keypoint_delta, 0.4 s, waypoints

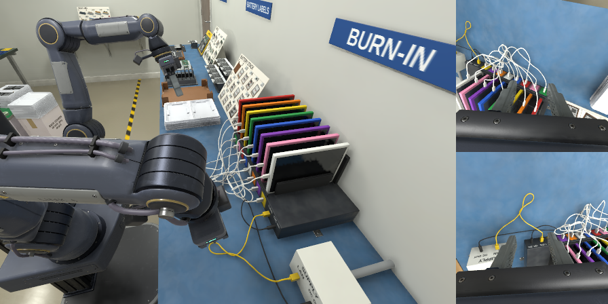R -24 375 235, 15 94 32, -36 -25 90, 50. L -178 329 737, 34 90 -28, -29 39 88, 49. Base. Camera 607, 1 64 77, 100 -1 0

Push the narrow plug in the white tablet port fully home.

R500500500 L491488523491501487492497490 B500500500
